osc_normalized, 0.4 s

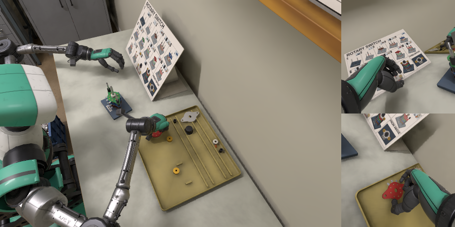R 599 -141 13, 0 0 -100, 87 49 0, 37, tips 15 11 113, 15 83 114, 7 43 74, -10 40 66, -22 39 60. L 569 224 78, 50 -43 -75, -75 22 -63, 20, tips 15 -30 124, 21 -64 125, 4 -65 125, -12 -65 122, -27 -67 109. Base. Camera 432 -577 806, 27 51 -82, 89 -45 2

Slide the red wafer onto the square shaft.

[-0.001, 0.003, -0.017, 0.000, 0.000, 0.000, 0.23, 0.000, 0.000, 0.000, 0.000, 0.000, 0.000, 0.000, 0.000, 0.000, 0.000, 0.000, 0.000, 0.000, 0.000, 0.000, 0.000, 0.000, 0.000, 0.000, 0.000, 0.000, 0.58, 0.000, 0.000, 0.000, 0.000, 0.000, 0.000, 0.000, 0.000, 0.000, 0.000, 0.000, 0.000, 0.000, 0.000, 0.000, 0.000, 0.000, 0.000]
